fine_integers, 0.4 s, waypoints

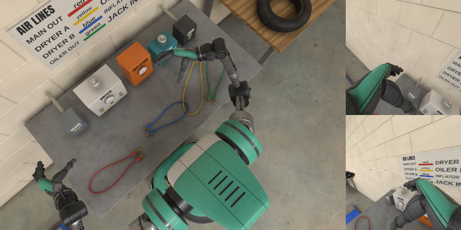R 426 -179 457, -2 80 -59, 93 23 28, 96, tips 15 -12 123, 21 106 124, 4 106 125, -13 107 122, -28 104 102. L 422 360 490, 62 -47 -62, -60 -80 1, 96, tips 15 12 123, 21 -106 124, 4 -106 125, -13 -107 122, -28 -104 102. Base. Camera 119 87 1347, 17 -17 -97, -68 -74 1
42615,-17851,45712,-13533,-20007,-9934,9600,1494,-1203,12306,2111,10564,12424,394,10632,12533,-1255,10667,12163,-2814,10436,10223,42190,36011,48957,24702,-8052,11847,9600,1504,1197,12309,2112,-10564,12424,397,-10617,12530,-1256,-10691,12154,-2814,-10439,10221,0,0,0

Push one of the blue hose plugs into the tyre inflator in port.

42524,-17903,45744,-13528,-20010,-9943,7355,1492,-1200,12307,1570,10564,12422,597,4423,8418,-1050,4295,9001,-2213,4785,9654,42107,35967,49009,24701,-8058,11856,9600,1502,1196,12310,2112,-10563,12425,397,-10616,12531,-1257,-10692,12153,-2814,-10438,10221,6,-3,0
